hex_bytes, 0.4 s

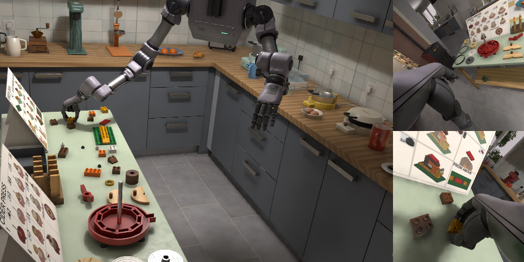R -559 871 1995, 0 100 0, -98 0 22, 30, tips 15 24 124, 22 68 126, 5 69 125, -11 40 66, -27 38 60. L 293 551 1409, 0 100 0, 42 0 91, 96, tips 15 12 123, 26 -105 124, 5 -106 125, -16 -106 122, -40 -102 103. Base. Camera 1730, 4 40 92, 99 -10 0

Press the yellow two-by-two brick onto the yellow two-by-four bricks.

80D7FC7707FF8017C7E2E8319BE7447EE72D7B78007437AB8008007D87FE7FC7F1800800800800800800000800800800800800800800800800800800800800800800800800800
